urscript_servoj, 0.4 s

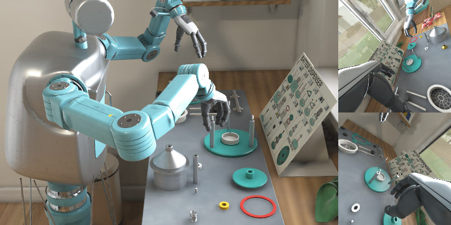R joints 105 49 -80 114 82 -65 21, 526 -129 182, 1 0 -100, 70 72 1, 31, tips 15 24 125, 21 70 125, 4 70 125. L joints 68 51 -6 120 87 -111 10, 452 287 271, 0 -1 -100, -77 64 -1, 96, tips 15 12 123, 21 -106 124, 4 -106 125. Torso joints 198. Base. Camera 448 -1413 865, -4 89 -45, 100 3 -3
servoj([1.8260, 0.8585, -1.3915, 1.9815, 1.4389, -1.1277, 0.3602]) # right
rq_move(172) # right
set_thumb([0.015, 0.024, 0.125]) # right
set_index([0.021, 0.070, 0.125]) # right
set_middle([0.004, 0.070, 0.125]) # right
servoj([1.1937, 0.8854, -0.1057, 2.0908, 1.5125, -1.9427, 0.1665]) # left
rq_move(0) # left
set_thumb([0.015, 0.012, 0.123]) # left
set_index([0.021, -0.106, 0.124]) # left
set_middle([0.004, -0.106, 0.125]) # left
set_torso([0.198])
set_base([0.000, 0.000, 0.0000])

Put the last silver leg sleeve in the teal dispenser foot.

servoj([1.7325, 1.0198, -1.3457, 2.0274, 1.6720, -1.0883, -0.1054]) # right
set_thumb([0.015, 0.023, 0.125]) # right
set_index([0.021, 0.071, 0.125]) # right
set_middle([0.004, 0.069, 0.125]) # right
servoj([1.1944, 0.8853, -0.1069, 2.0909, 1.5117, -1.9432, 0.1664]) # left
set_base([0.000, 0.000, 0.0001])
